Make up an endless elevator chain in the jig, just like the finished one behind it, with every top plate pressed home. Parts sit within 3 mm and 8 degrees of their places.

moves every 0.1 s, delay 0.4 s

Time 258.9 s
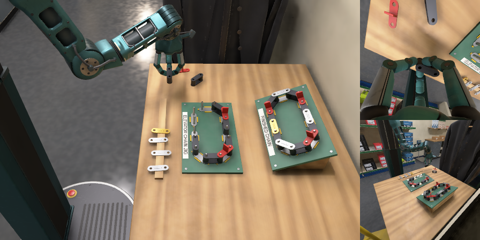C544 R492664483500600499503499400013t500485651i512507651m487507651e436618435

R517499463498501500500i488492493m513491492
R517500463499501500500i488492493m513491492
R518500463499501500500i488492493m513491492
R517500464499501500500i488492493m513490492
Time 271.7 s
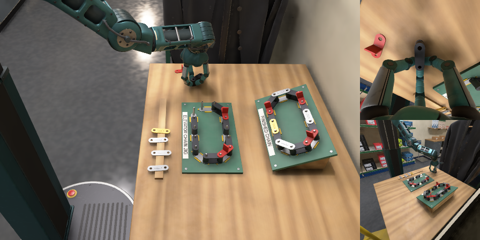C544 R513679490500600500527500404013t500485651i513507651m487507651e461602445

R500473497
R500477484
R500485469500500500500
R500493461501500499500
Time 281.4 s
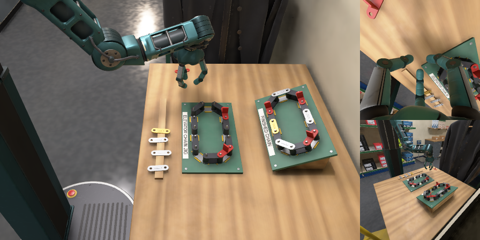C544 R508666474502600502544501410034t500475652i522512652m479512652e453611435

R494500537500492500500
R494500534500494500500
R495500527500495501500
R497500521
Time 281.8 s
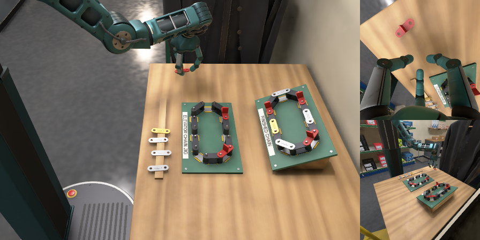C544 R505666494501600500559500419034t500475652i522512652m479512652e458605446

R498500514501498500500
R499500508
R499499504
R500499501
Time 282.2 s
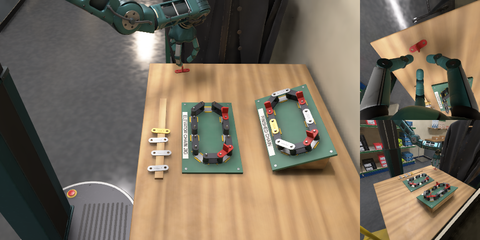C544 R503667508500600499566500425034t500475652i522512652m479512652e462596456

hold
hold
R500501500
R500505500e500505500
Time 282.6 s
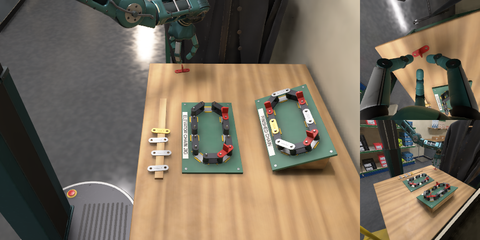C544 R503666511500600500567500426034t500475652i522512652m479512652e463593459

R500512500e500512500
R500517500e500518500
R500516500e500517500
R500509500
hold
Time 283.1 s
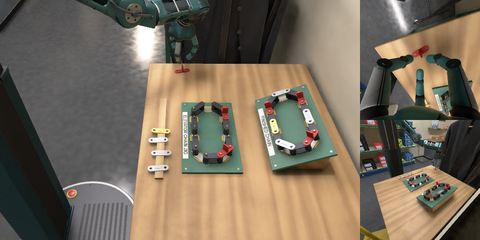C544 R503667511500600500567500426034t500475652i522512652m479512652e463594459

hold
hold
hold
hold
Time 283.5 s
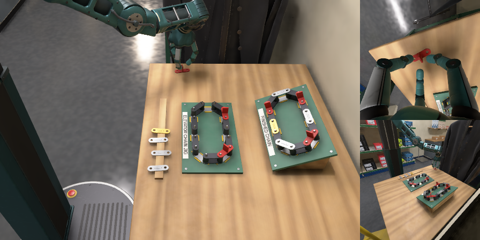C544 R503673511500600500567500426034t500475652i522512652m479512652e463600459

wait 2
R500501501t500504500i496498500m503498500
R500502501499500500500
R500504501t500504500i496498500
R500506501t500501500i499499500m501500500
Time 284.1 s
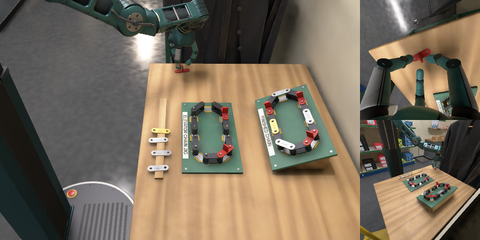C544 R503673511500600500567500426034t500475652i522512652m479512652e463600459

R500507501t500504498i494497497m505497498e503498503
R500507501t500501500i499499500m501500500
R500507500t500501499i497499499m502499499
R500504500t500505498i493496497m506496497
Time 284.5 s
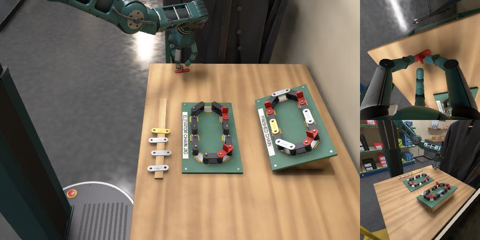C544 R503675512500600499567499426026t500479652i518510652m481511652e464598460

R500502500t500511496i487492493m513493494
Rt500510496i487493493m512493494
Ri492495496
Rt500492504i509505505m491505505
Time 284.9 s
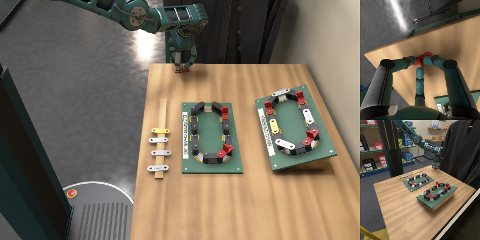C544 R503678512500600499567499426021t500481651i515509651m484509651e466596461

Rt500491505i510506505m489506506
Rt500490505i511506505m488507506
Rt500498501i504502501m496502502
Rt500501499i499500499m501499499
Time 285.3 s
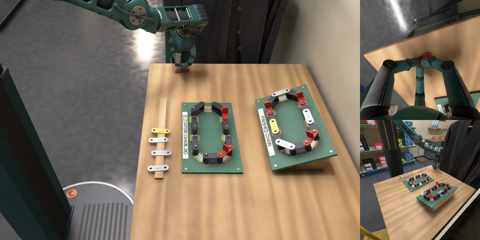C544 R503678512500600499567499426006t500487649i509505648m491505648e466596462

Rt500507499i495497499m505497499
Rt500507499i494497499m506496499
Rt500506500
Rt500506500i495497500m505497500
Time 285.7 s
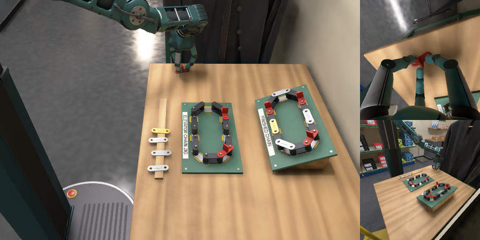C544 R503678512500600499567499426027t500479654i519511653m480511654e466596462

Rt500505500i496498500m505497500
Rt500506500i496498500m505497500
Rt500501500i499500500m505497500
Rt500500499m505497499
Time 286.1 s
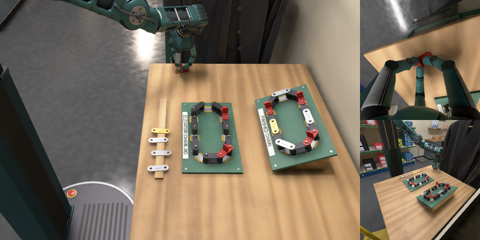C544 R503678512500600499567499426014t500486653i514508652m486508653e466596462

Rt500504499i497498499m502499499
Rt500508497i492495496m506497496
Rt500512495i486492492m510494493
Rt500512493i484490490m513493491
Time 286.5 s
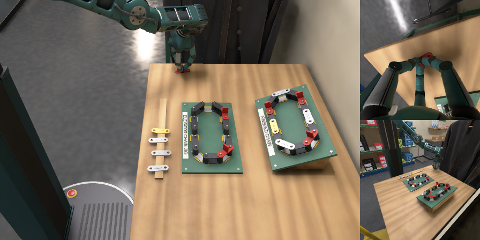C544 R503678512500600499567499426006t500490654i512507653m491505653e466596462

Rt500510495i487492493m511494493
Rt500508496i489494494m508495495
hold
hold
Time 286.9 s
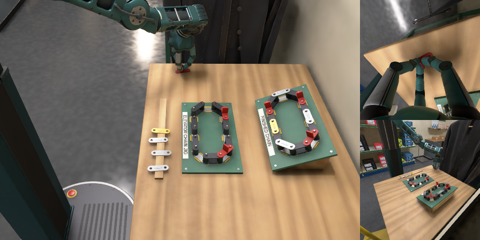C544 R503678512500600499567499426002t500493653i511506653m493504652e466596462

R500498500e501497500
R500491500e501491500
R500484500e501484500
R500483499e500482500
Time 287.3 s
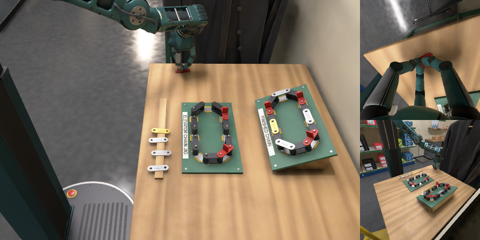C544 R503678512500600499567499426002t500493652i511506653m493504652e466596462

R500487499e500486500
hold
hold
hold
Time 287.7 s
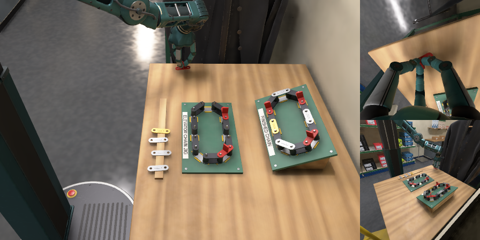C544 R503674512500600499567499426002t500493652i511506653m493504652e466592462

hold
hold
R499496500
R500492500
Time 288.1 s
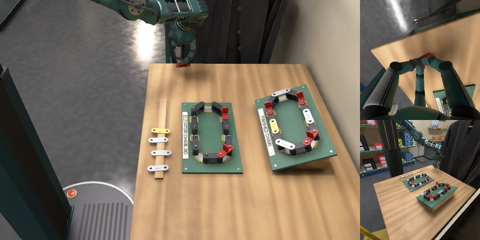C544 R503671512500600499567499426002t500493652i511506653m493504652e466589462

R500486500
R500482498
R500485490500504500500
R503490481500509500500
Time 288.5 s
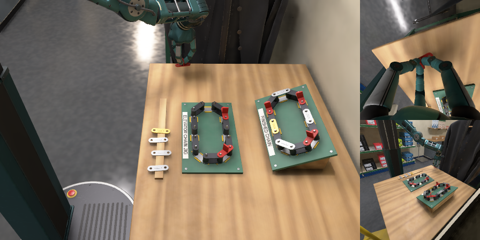C544 R503670512500600499567499426002t500493652i511506653m493504652e465590461

R504495475500512500500t500509495i488493493m510494494
R505498473500515500500t500508496i489494494m508495495
R504500474500516500500
R503501477500516500500
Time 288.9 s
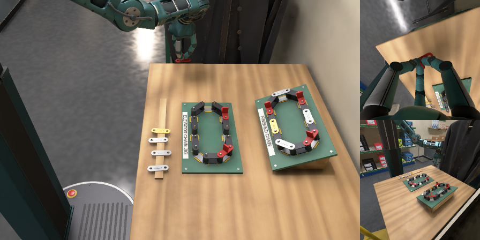C544 R503664509501600500564499423002t500493652i511506653m493504652e462595458

R503501479500516500500
R504500480500516500500
R504499481500516500500
R504500482500516500500
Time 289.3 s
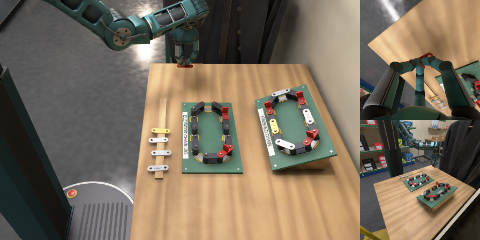C544 R505663498500600500546500411002t500493652i511506653m493504652e457604449

R504500481499516500500
R503500482499516500500
R502500483500516499500
R502500483500516499500
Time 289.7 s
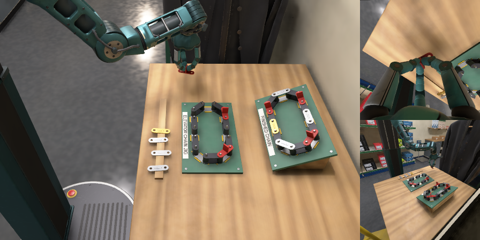C544 R506663490500600500523500403002t500493652i511506653m493504652e452609442

R502500483500515500500
R502500482500515500500
R502501482500516500500
R503500482500516500500
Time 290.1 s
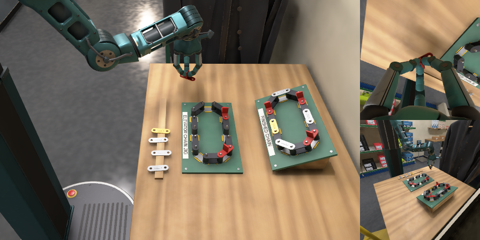C544 R507663482501600500499500400002t500493652i511506653m493504652e448613437

R503500483500516500500
R504500483499516499500
R503501482499516500500
R504500482500516500500
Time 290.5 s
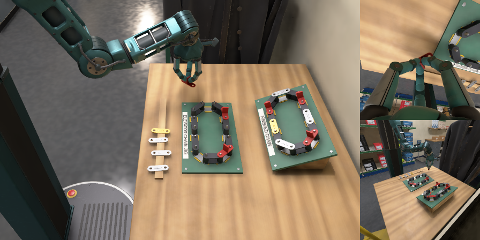C544 R508663474500600500476500403002t500493652i511506653m493504652e443616433

R503500481500516500500
R503499481500516499500
R502499480500516499500
R502500479500515500500
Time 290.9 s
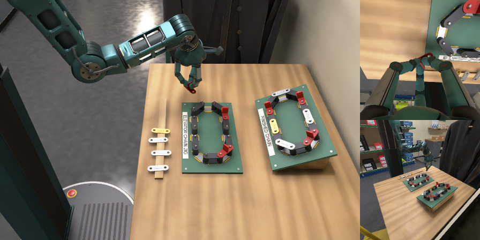C544 R509663467500600500456500410002t500493652i511506653m493504652e440617430

R503500478499515500500
R503501477499516500500
R503501478500514500500
R503501479500512500500
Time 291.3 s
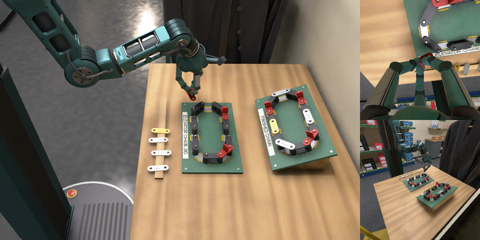C544 R510663458501600500434501425002t500493652i511506653m493504652e436619427

R503501481499510500500
R503502484499508500500
R503502489500505500500
R502502493500503500500
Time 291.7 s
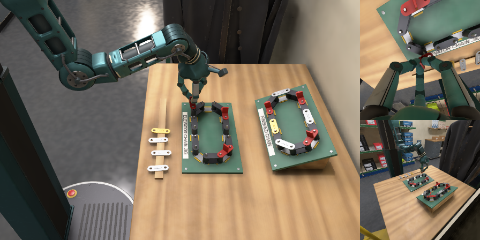C544 R511664448500600500419500441002t500493652i511506653m493504652e434620425

R501502496
R501502498
R500502499
R500501500500501499500
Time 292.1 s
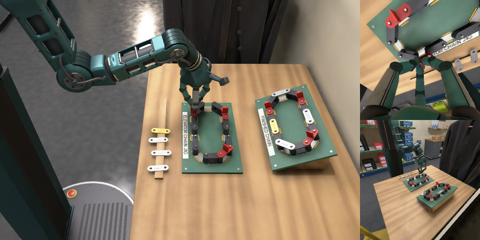C544 R512664442500600500413500450001t500493652i511506653m493504652e433620424

R500500500
R500499500500500500500
hold
hold
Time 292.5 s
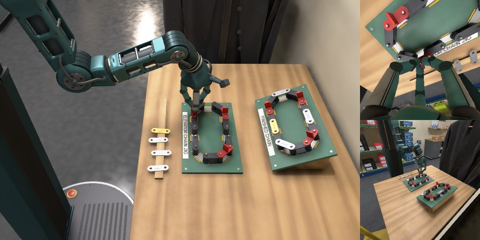C544 R512665441500600500413500451001t500493652i511506653m493504652e433620423

hold
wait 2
R500500501499500500500
R500501502498499500500
R501502502498499501500
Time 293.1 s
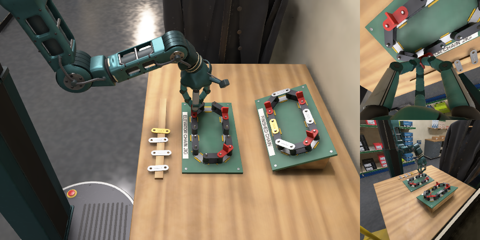C544 R512665441501600500413500451001t500493652i511506653m493504652e433620423

R501502502498499501500
R500502502498499501500
R500502501
R500502500
hold
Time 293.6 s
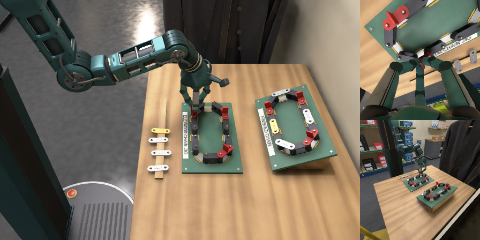C544 R513666442500600497413499450001t500493652i511506653m493504652e433620424

R500502500
hold
R500501500
hold
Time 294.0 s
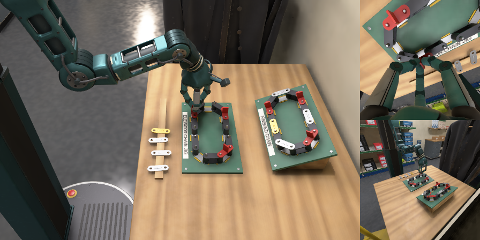C544 R513667442499600496414497450001t500493652i511506653m493504652e434620424

hold
R500500500
hold
hold
R500501500500501499500
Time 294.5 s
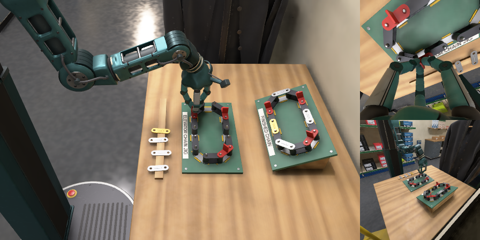C544 R513667442499600496414497450001t500493652i511506653m493504652e434620424

R500503499
R499503499
R499502499
R500502500
R500503500
R500503500
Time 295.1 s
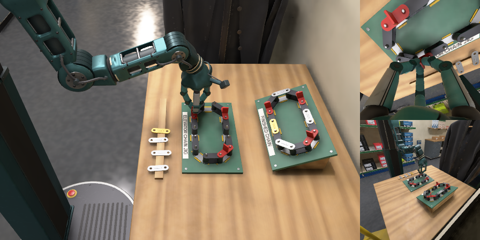C544 R513668442500600496413498450001t500493652i511506653m494504652e433620424

R499503500
R499504500t500509495i487493493m510494494
Rt500510494i486492491m512493492
Rt500511494i485492491
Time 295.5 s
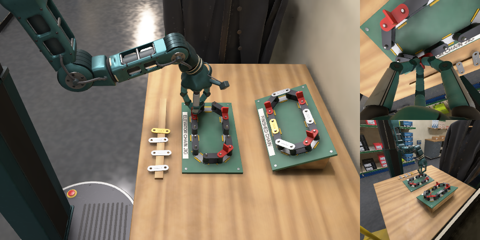C544 R513669442500600496413498450001t500493652i511506653m494504652e433620424

hold
R500503499
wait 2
R499502500
R499500500
R500499500
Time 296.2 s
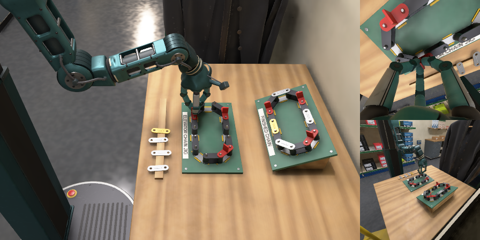C544 R513669442500600496413498450001t500493652i510506652m494504651e433620424

R500498500t500509495i488493493m510494494
hold
hold
Rt500510495i486492492m512493493
Ri485492491m512493492
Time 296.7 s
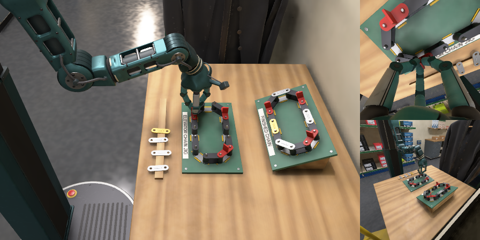C544 R513669442500600496413498450001t500493652i510506652m494504651e433620424

hold
hold
hold
R500500500
R500502500
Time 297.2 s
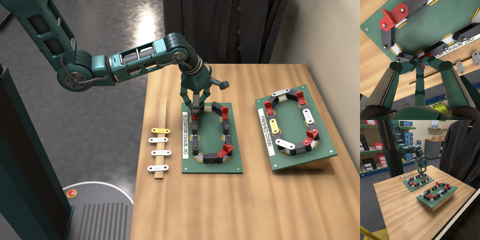C544 R513669442500600496413498450001t500493652i511506653m494504652e433620424

hold
Rt500507496i490494494m508495495
hold
hold
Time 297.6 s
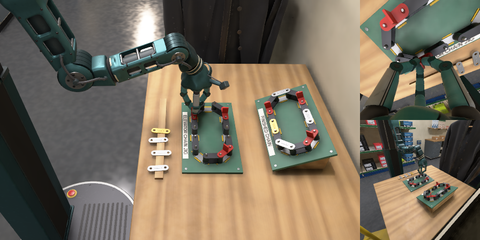C544 R513669442500600496413498450001t500493652i511506653m494504652e433620424

Rt500504498i494497497m504498497
Rt500500501i499500500m501500500
Rt500499500i501500500m499500500
Rt500498500i501501500m499501500
Rt500498499i501501499m498501499
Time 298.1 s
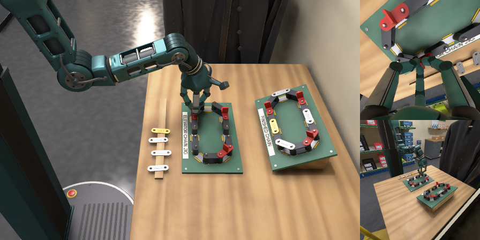C544 R513669442500600496413498450003t500492653i511507653m493504652e433620424

Rt500497500i502501500m498501500
Rt500492500i505503500m494503501
Rt500494500i503502500m493504501
Ri501500500m495503501
Ri498499500m498501500
hold
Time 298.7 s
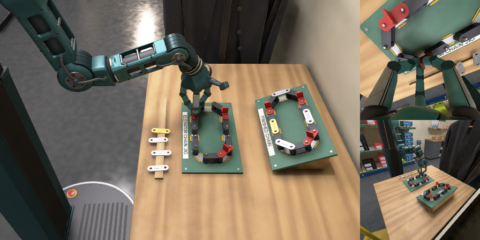C544 R513669442500600496413498450008t500489652i514508653m491505651e433620424

hold
R500496500
R500493500
R500490500
